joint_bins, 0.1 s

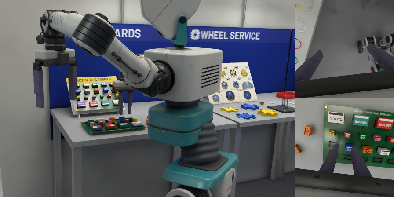R joints 93 46 -98 98 91 -84 -94, 482 -228 71, 0 0 -100, 56 83 0, 36. L joints 13 118 6 118 123 -94 28, 309 392 270, 0 0 -100, 0 -100 0, 128. Torso joints 306. Base. Camera -524 1145 529, 52 -82 -22, -84 -54 3

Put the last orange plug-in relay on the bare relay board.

128 142 128 142 126 127 136 71 128 128 128 128 128 128 128 255 128 128 128 128
